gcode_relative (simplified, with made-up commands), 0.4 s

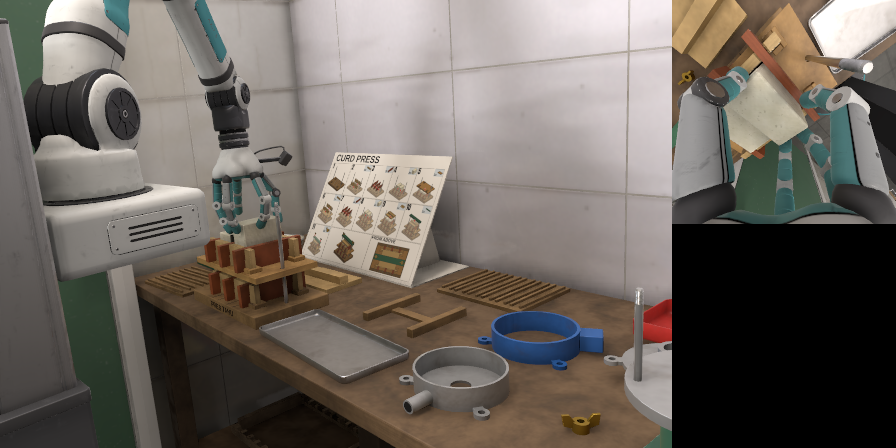R 415 196 186, -3 -8 -100, -99 16 2, 71, tips 0 -74 149, 41 -13 147, 11 24 151, -16 26 153, -112 -36 129. Base. Camera -241 -822 423, 65 73 -21, 73 -67 -9

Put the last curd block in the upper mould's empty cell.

G91 G1 X1.1 Y-1.9 Z-22.0 A1.2 B0.6 C0.0 S55.8
